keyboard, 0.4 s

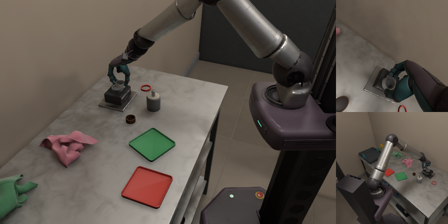R -187 646 1039, 0 100 0, -91 0 40, 35, tips 16 20 124, 24 70 125, 7 69 126, -10 41 59, -22 41 54. Base. Camera 766, 1 61 79, 100 -2 0

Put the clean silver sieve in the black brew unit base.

> a10 f18 w18 e1 x15
